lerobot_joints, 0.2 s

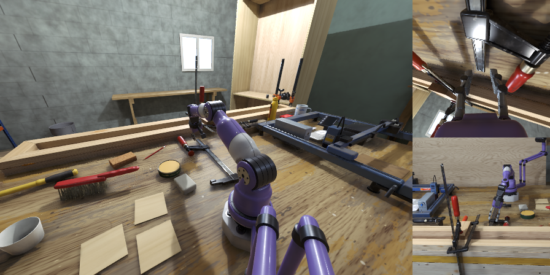R joints 45 59 52 22 42 -22, 320 -433 60, 9 -48 -87, 68 67 -30, 36. Camera 28 312 438, 27 -86 -43, -95 -30 0
{"j1.pos": 45.5, "j2.pos": 58.8, "j3.pos": 52.2, "j4.pos": 21.6, "j5.pos": 42.0, "j6.pos": -22.5, "grip.pos": 44}

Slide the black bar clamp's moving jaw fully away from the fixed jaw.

{"j1.pos": 45.4, "j2.pos": 63.5, "j3.pos": 45.9, "j4.pos": 22.2, "j5.pos": 43.4, "j6.pos": -23.2, "grip.pos": 22}
